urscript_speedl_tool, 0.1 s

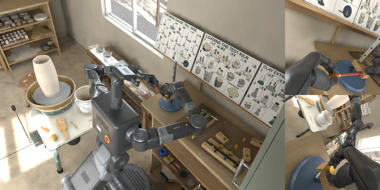R 176 1203 1324, 26 89 37, -83 1 56, 18, tips 15 31 124, 23 64 125, 6 65 125, -10 40 60, -21 39 54. L 95 1229 1457, 47 51 -72, -84 0 -55, 8, tips 15 -35 124, 23 -57 125, 6 -60 125, -10 -43 56, -22 -42 51. Base. Camera 1315, 0 67 74, 100 0 0

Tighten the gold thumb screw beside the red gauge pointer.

speedl(in_tool([0.004, 0.008, -0.007, 0.64, 0.00, 1.27]), a=5) # right
rq_move(245) # right
set_thumb([0.000, 0.000, 0.000]) # right
set_index([0.000, 0.000, 0.000]) # right
set_middle([0.000, 0.000, 0.000]) # right
set_ring([0.000, 0.009, -0.010]) # right
set_little([0.000, 0.000, 0.000]) # right
speedl(in_tool([0.000, 0.000, 0.000, 0.00, 0.00, 0.00]), a=5) # left
rq_move(255) # left
set_thumb([0.000, 0.000, 0.000]) # left
set_index([0.000, 0.000, 0.000]) # left
set_middle([0.000, 0.000, 0.000]) # left
set_ring([0.000, 0.000, 0.000]) # left
set_little([0.000, 0.000, 0.000]) # left
set_base([0.000, 0.000, 0.00])
